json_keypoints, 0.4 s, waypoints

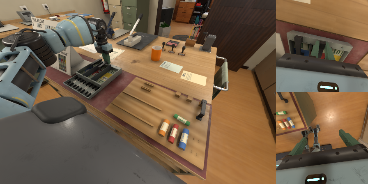R 322 -288 257, 0 0 -100, 0 -100 0, 110. L 580 534 56, 0 0 -100, 0 -100 0, 19. Base. Head 32 49. Camera 190 41 402, 56 35 -75, 52 -85 0
{"right": {"points": [322.0, -288.2, 377.5, 322.1, -223.2, 257.5, 322.1, -353.2, 257.5]}, "left": {"points": [579.7, 534.0, 176.4, 579.7, 514.6, 56.4, 579.6, 553.7, 56.4]}, "base": [0.0, 0.0, 0.000], "head": [0.551, 0.850]}

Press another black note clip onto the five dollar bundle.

{"left": {"points": [579.6, 534.0, 173.7, 579.7, 524.1, 53.7, 579.6, 544.2, 53.7]}, "head": [0.549, 0.850]}
